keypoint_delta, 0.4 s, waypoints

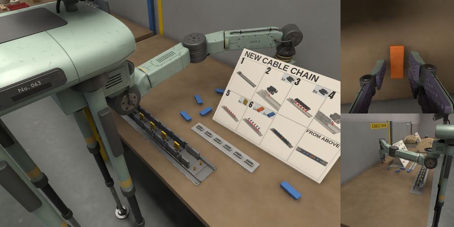R 444 602 811, 0 100 0, -56 0 83, 35. Base. Camera 643, -2 67 74, 100 4 0

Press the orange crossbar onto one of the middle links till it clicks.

R500511500500500500500500500 B500500500
